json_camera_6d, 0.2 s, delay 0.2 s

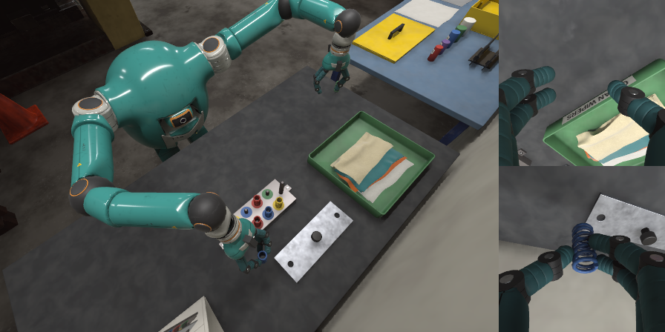R 27 231 586, 46 61 64, 43 -79 45, 15, tips 0 -16 145, 12 15 146, -12 19 146. L 302 -300 872, 6 52 85, 100 -4 -4, 50, tips 0 34 145, 12 -33 147, -12 -33 146. Base. Camera 777, -5 -51 -86
{"right": {"position": [0.027, 0.231, 0.586], "rotation": [-0.779, -0.070, 0.623, 0.428, -0.786, 0.447], "gripper": 0.015, "thumb": [0.000, -0.016, 0.145], "index": [0.012, 0.015, 0.146], "middle": [-0.012, 0.019, 0.146]}, "left": {"position": [0.302, -0.300, 0.872], "rotation": [-0.018, -0.854, 0.520, 0.998, -0.044, -0.038], "gripper": 0.050, "thumb": [0.000, 0.034, 0.145], "index": [0.012, -0.033, 0.147], "middle": [-0.012, -0.033, 0.146]}, "base": [0.000, 0.000, 0.000]}

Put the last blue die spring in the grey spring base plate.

{"right": {"position": [0.007, 0.167, 0.619], "rotation": [-0.848, 0.112, 0.518, 0.190, -0.848, 0.495], "gripper": 0.001, "thumb": [0.000, -0.009, 0.142], "index": [0.012, 0.010, 0.145], "middle": [-0.012, 0.013, 0.145]}, "left": {"position": [0.351, -0.368, 0.911], "rotation": [-0.083, -0.853, 0.515, 0.995, -0.098, -0.003], "gripper": 0.050, "thumb": [0.000, 0.034, 0.145], "index": [0.012, -0.033, 0.147], "middle": [-0.012, -0.033, 0.146]}, "base": [0.000, 0.000, 0.000]}
